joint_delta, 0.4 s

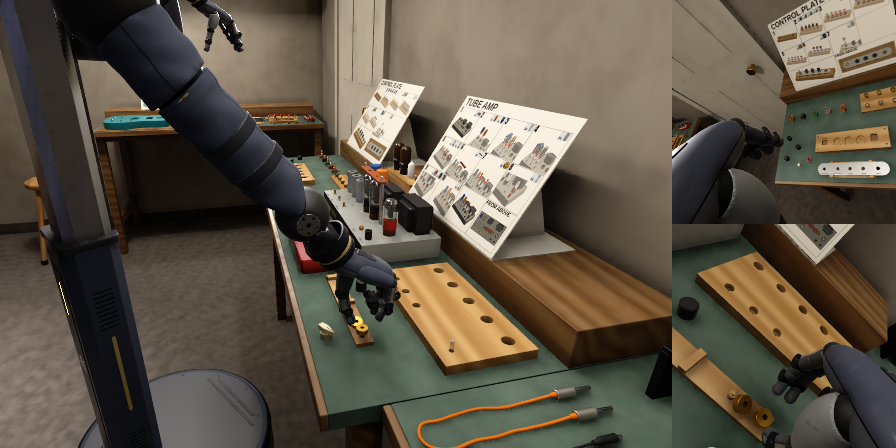R joints -65 45 17 89 70 -2 -7, 143 -572 53, 0 0 -100, 93 -36 0, 31, tips 15 24 124, 24 70 125, 6 70 125, -10 40 66, -22 40 59. L joints 33 74 -18 129 63 -84 43, 459 329 454, 0 0 -100, -100 0 0, 96, tips 15 12 123, 21 -106 124, 4 -106 125, -13 -107 122, -28 -104 102. Torso joints 930. Base. Camera -291 -955 450, 64 66 -38, 72 -69 0

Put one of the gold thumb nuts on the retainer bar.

R503500496497499500502500t500500500i500499500r500499500l500500500 L502497498499499498500500 B500500500
